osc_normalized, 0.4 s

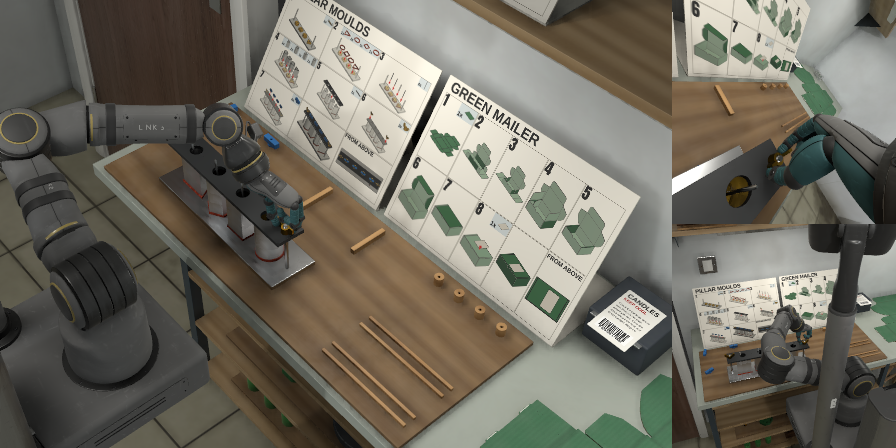R 425 19 129, 0 -1 -100, 32 -95 1, 12, tips 12 22 104, 13 57 105, 5 37 62. Base. Camera -308 -939 1349, 47 53 -71, 75 -66 1

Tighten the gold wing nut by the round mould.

[-0.002, -0.002, 0.001, -0.001, 0.004, -0.127, 1.00, 0.000, 0.000, 0.000, 0.000, 0.000, 0.000, 0.000, 0.000, 0.000, 0.000, 0.000, 0.000]
